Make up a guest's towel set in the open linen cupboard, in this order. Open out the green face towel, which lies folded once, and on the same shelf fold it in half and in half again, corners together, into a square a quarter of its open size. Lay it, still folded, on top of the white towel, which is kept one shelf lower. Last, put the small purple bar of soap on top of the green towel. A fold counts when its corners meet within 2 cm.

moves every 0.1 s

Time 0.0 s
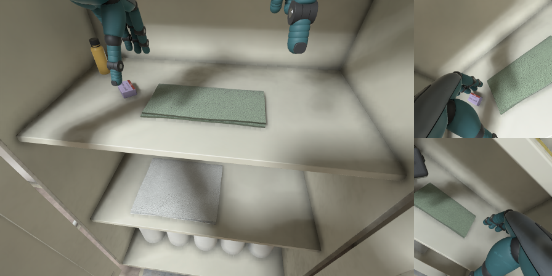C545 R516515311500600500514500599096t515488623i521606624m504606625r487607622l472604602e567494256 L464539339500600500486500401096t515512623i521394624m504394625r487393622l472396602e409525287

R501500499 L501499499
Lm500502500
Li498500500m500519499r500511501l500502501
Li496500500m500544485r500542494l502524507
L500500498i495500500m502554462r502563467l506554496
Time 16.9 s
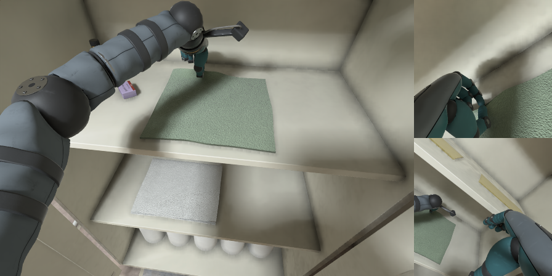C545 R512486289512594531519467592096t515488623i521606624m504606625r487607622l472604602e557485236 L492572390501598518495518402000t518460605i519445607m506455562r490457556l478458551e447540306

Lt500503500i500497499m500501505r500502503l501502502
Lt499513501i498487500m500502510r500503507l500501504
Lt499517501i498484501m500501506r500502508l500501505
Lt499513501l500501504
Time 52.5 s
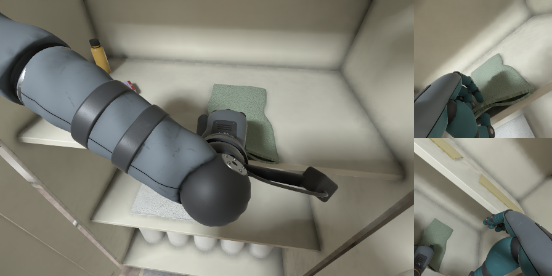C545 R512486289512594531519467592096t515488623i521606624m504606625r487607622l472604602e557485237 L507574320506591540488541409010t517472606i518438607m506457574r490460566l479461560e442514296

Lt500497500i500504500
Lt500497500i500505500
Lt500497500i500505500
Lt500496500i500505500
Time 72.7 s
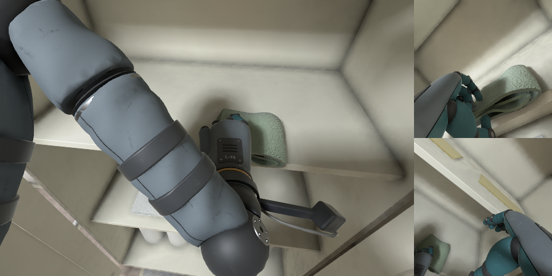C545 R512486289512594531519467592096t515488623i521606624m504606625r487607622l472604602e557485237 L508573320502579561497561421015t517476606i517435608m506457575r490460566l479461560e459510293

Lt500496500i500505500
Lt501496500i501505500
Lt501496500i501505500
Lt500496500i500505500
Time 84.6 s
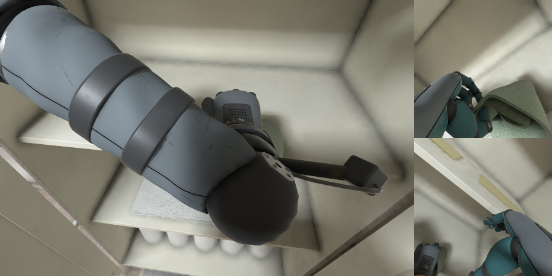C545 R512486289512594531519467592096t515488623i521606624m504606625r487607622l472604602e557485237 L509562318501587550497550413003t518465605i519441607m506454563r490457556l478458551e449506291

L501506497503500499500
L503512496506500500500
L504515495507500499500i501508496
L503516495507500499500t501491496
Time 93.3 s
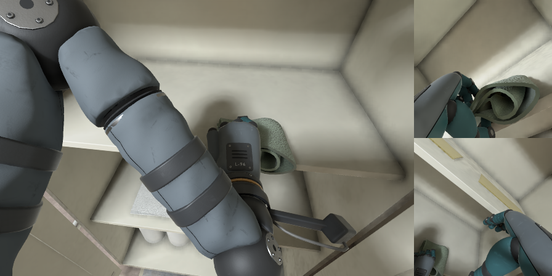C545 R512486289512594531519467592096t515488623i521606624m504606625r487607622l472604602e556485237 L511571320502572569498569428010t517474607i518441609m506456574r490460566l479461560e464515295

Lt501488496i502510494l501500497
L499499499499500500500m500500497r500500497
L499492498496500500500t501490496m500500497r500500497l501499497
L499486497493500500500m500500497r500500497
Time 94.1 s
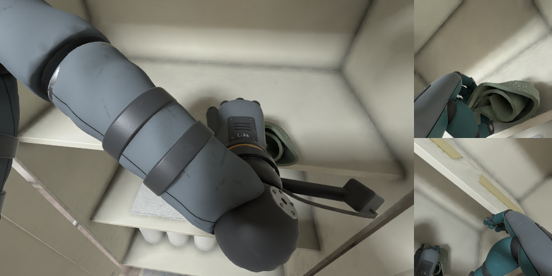C545 R512486289512594531519467592096t515488623i521606624m504606625r487607622l472604602e557485237 L510563318502583556497556417006t519469606i519441609m506453570r490460559l479460553e453510294

L500491498496500500500m500500497
Ll500499499
Li501512494m500500497r499499499l500499499
Lr499499499
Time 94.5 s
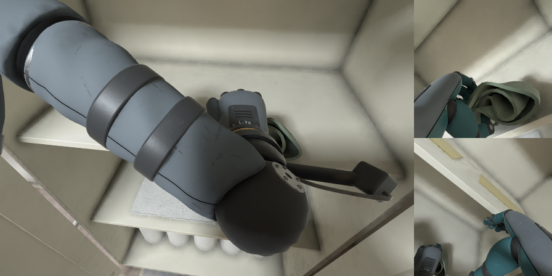C545 R512486289512594531519467592096t515488623i521606624m504606625r487607622l472604602e557485237 L510561318502585553497553415007t519469607i519442609m506452568r490459557l479459552e451509293

Lt500490495l500499499
Lt500490495r500499499
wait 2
L498487496496499500500
L497475492491498500500e486488490
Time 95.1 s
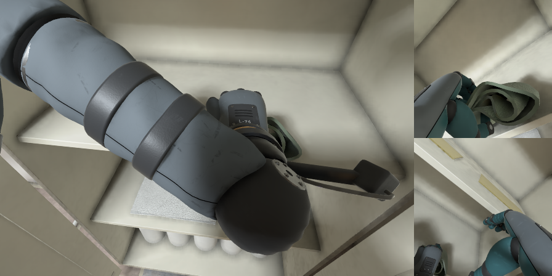C545 R512486289512594531519467592096t515488623i521606624m504606625r487607622l472604602e556485237 L510559317501586551497551414007t519468607i518442609m506452568r490457556l478458551e449508293

L497472486487497500500e486480483
L498476480485497500500e490482483
L499491471484499500500e496491491
L500511467485500500500
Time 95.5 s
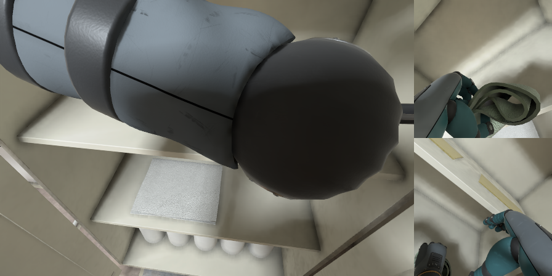C545 R512486289512594531519467592096t515488623i521606624m504606625r487607622l472604602e557485237 L509551308500595531500531405007t518469607i518442608m506452567r490457556l478458551e445502287

L500530475490499500500
L500543486495499500500
L500548493
L500548496
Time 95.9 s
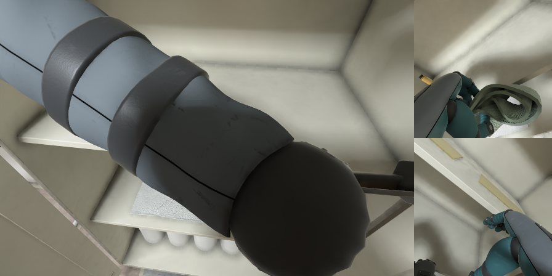C545 R512486289512594531519467592096t515488623i521606624m504606625r487607622l472604602e557485237 L509568300500598521501521402007t518469607i518443608m506452567r490457556l478458551e451506291

L499548497e520517512
L499548497e522519511
L498548497501500500500e524525513
L496548498e521534516
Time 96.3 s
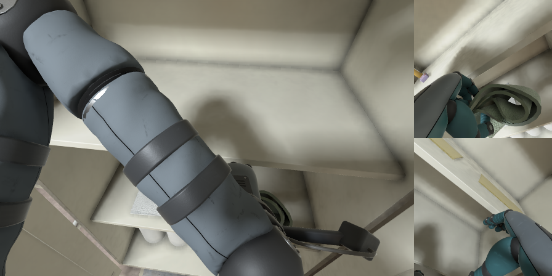C545 R512486289512594531519467592096t515488623i521606624m504606625r487607622l472604602e556485237 L509590299500598522501522402007t518469607i518443608m506452567r490457556l478458551e462515296

L494548500503500500500e517547519
L493548501504500500500e511558519
L492548501505500499500e504562516
L491547501505500499500e498563510
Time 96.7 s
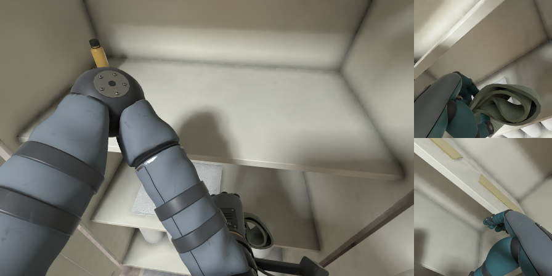C545 R512486289512594531519467592096t515488623i521606624m504606625r487607622l472604602e557485237 L506612300500597526501526403007t518469607i518443608m506452567r490457556l478458551e467539304

L491547502505500500500e492561505
L489546505506500500500e486558500
L483540514508502499500i502511494e474545499
L478531523509503499500e465531499
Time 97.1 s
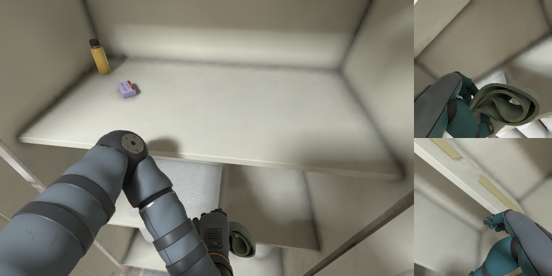C545 R512486289512594531519467592096t515488623i521606624m504606625r487607622l472604602e556485237 L501631304500594535499535406006t518468607i518442608m506452567r490457556l478458551e460564305

L474518530509504499500e457517499
L472508536510504499500e451507498
L472503539510505499500e449502495
L473502539510505499500e450501492
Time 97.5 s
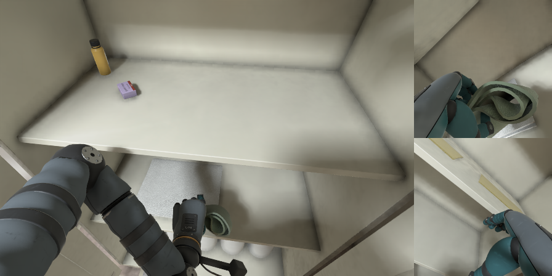C545 R512486289512594531519467592096t515488623i521606624m504606625r487607622l472604602e557485237 L489637320504588547494547412006t519468607i518442609m506452567r490457556l478458551e440569304

L475501540509504499500e454502488
L477500542508504499500e459502485
L480500544507504499500e464503484
L482500545507504499500e470505484
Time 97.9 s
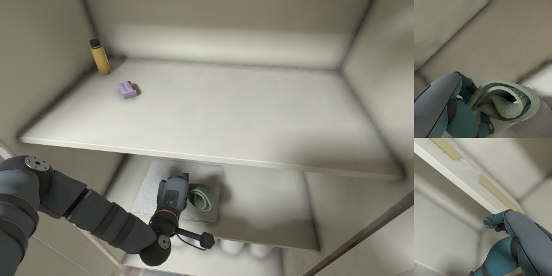C545 R512486289512594531519467592096t515488623i521606624m504606625r487607622l472604602e557485237 L479638339508582557489557419006t519468607i518442609m506452567r490457556l478458551e422570298

L483500544506504498500e477507485
L484500542505504498500e487506490
L486499538505503499500
L489498532504502499500
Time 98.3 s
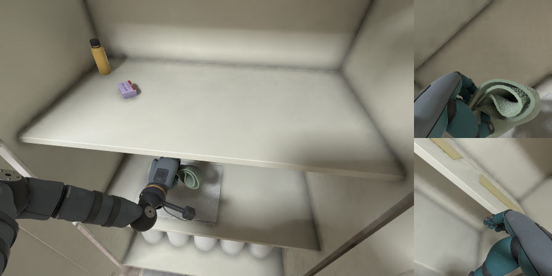C545 R512486289512594531519467592096t515488623i521606624m504606625r487607622l472604602e557485237 L472639357512577562485563424006t519468606i518442609m506452567r490457556l478458551e416572293

L493498525504502498500
L495499519
L496499515502501499500
L496498512502501500500
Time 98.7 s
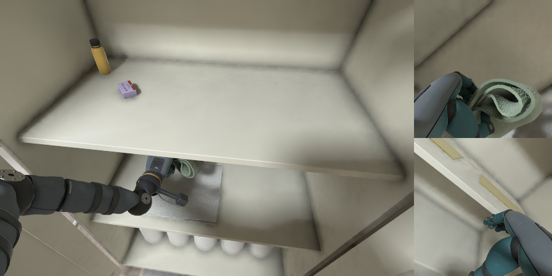C545 R512486289512594531519467592096t515488623i521606624m504606625r487607622l472604602e557485237 L469639367515575565484566427006t519468606i518442609m506452567r490457556l478458551e417572294

L498499506
hold
hold
hold
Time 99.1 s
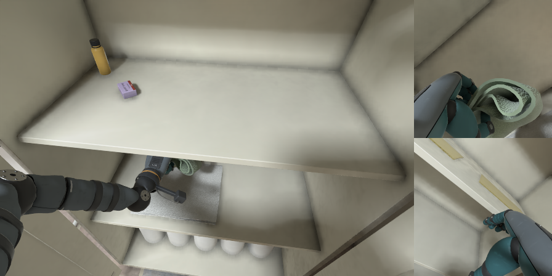C545 R512486289512594531519467592096t515488623i521606624m504606625r487607622l472604602e557485237 L468639369515575565483567427006t519468606i518442609m506452567r490457556l478458551e417573294

hold
hold
L502498499
hold
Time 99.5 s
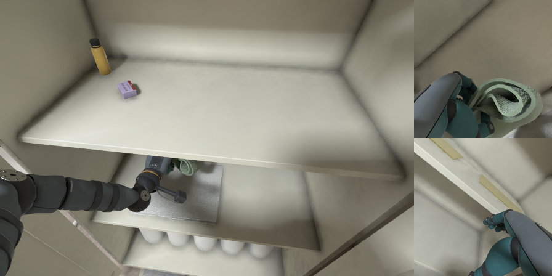C545 R512486289512594531519467592096t515488623i521606624m504606625r487607622l472604602e557485237 L468638369515575565483567427006t519468606i518442609m506452567r490457556l478458551e417573294

hold
hold
hold
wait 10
L500510497
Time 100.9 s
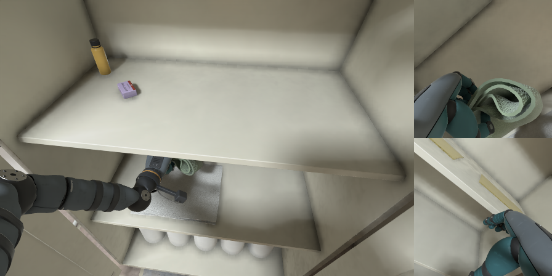C545 R512486289512594531519467592096t515488623i521606624m504606625r487607622l472604602e557485237 L468638369515575565483567427006t519468606i518442609m506452567r490457556l478458551e417573294

L499521493501500499500
L498528486
L496530480
L495530474e500523486
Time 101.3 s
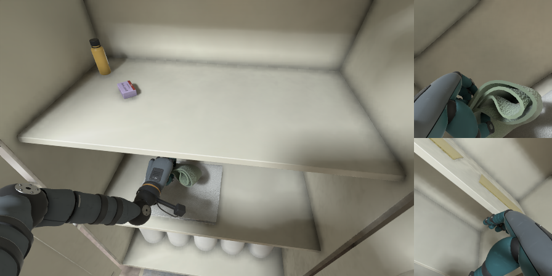C545 R512486289512594531519467592096t515488623i521606624m504606625r487607622l472604602e557485237 L467650364515574565484567428006t519468606i518442609m506452567r490457556l478458551e419580291

L494527471e499521485
L494525473e502517489
L497522479
L497518485
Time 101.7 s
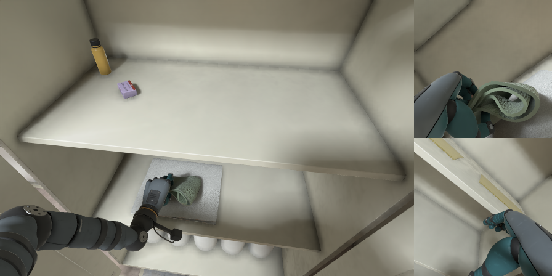C545 R512486289512594531519467592096t515488623i521606624m504606625r487607622l472604602e557485237 L465661353515574566484567428006t519468606i518442609m506452567r490457556l478458551e420588286

L498513489
L499510491
L499507493
hold
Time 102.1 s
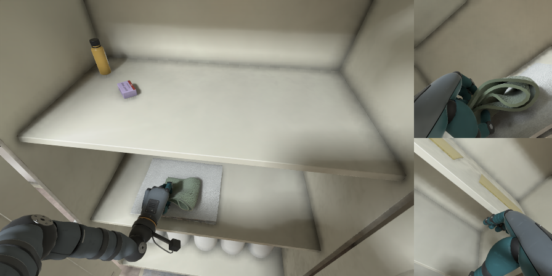C545 R512486289512594531519467592096t515488623i521606624m504606625r487607622l472604602e557485237 L464666349515574566484567428006t519468606i518442609m506452567r490457556l478458551e421592284

hold
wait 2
L500500499
Lt498495497i501506495m500502500r500501502l500501501
Lt498503499i500495498m500502502r500502506l501502505
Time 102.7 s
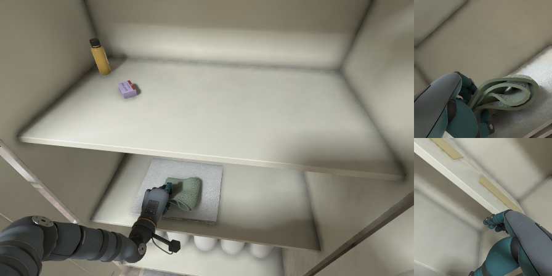C545 R512486289512594531519467592096t515488623i521606624m504606625r487607622l472604602e557485237 L464667349515574566484567428007t519468607i518441609m506452568r490458557l478459552e421592284

L501499499t498509500i499488499m500504505l501502507
Lt497510500i499488499m500502504r500501507l501502506
Lt497507500i498490500m500501504l500501504
Lt498504500i499497500m500502504r500500502
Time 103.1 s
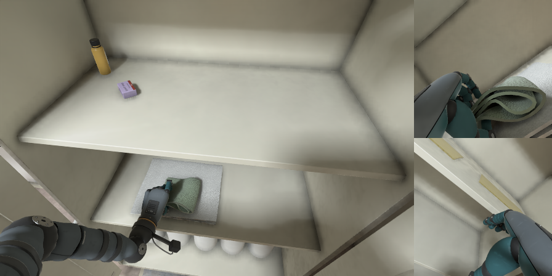C545 R512486289512594531519467592096t515488623i521606624m504606625r487607622l472604602e557485237 L464667349515574566484567428023t516479607i517427608m506455573r490460565l479461559e421592284

Lm500502502r500500501
L500499498t500499500m500501500
L498498491t501498500i500501500
L496495482
L495486477t500498500
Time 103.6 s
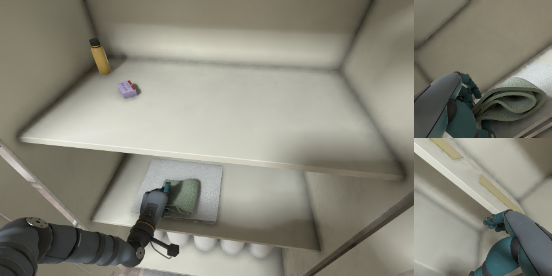C545 R512486289512594531519467592096t515488623i521606624m504606625r487607622l472604602e557485237 L463666345515574566484567428021t517479607i517428608m506457574r490460566l479461559e419591283

L494477476499500501500t500498499
L491472480494501502500e472473498
L488472486489501503500e471466498
L489476491488500503500e475468497
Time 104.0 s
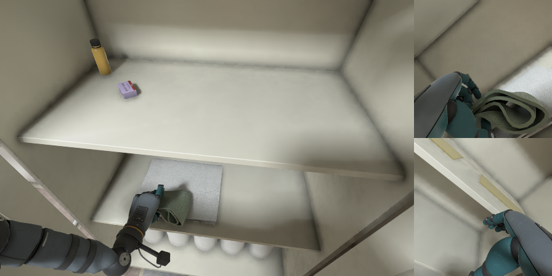C545 R512486289512594531519467592096t515488623i521606624m504606625r487607622l472604602e557485237 L459655336513580559482560422020t516478606i517428608m506457574r490460566l479461559e406580281

L490482493489500502500m500499500
L492487495491500502500t501499500
L494490496493500502500
L497494498496501501500m500500501
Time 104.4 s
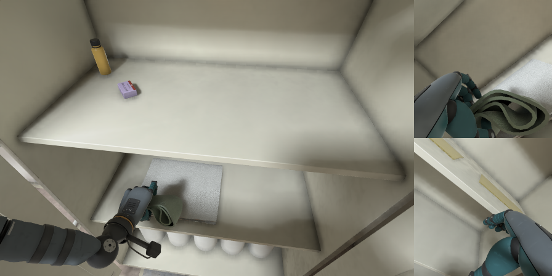C545 R512486289512594531519467592096t515488623i521606624m504606625r487607622l472604602e557485237 L455649334510588547480548414020t517478606i517428608m506456574r490460566l479461559e399571279

hold
hold
hold
L501499499m500501500
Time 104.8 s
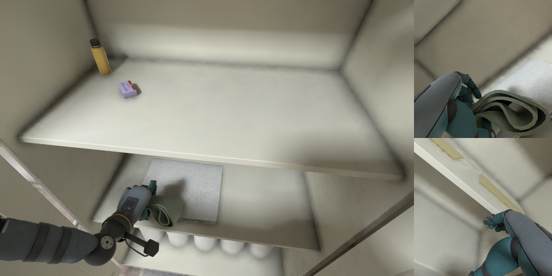C545 R512486289512594531519467592096t515488623i521606624m504606625r487607622l472604602e557485237 L454649333510588546479547414020t517478607i517428608m506456575r490460566l479461559e399570278

Lt500498499i500501500
Lt500495500i501505500
hold
Li500505500
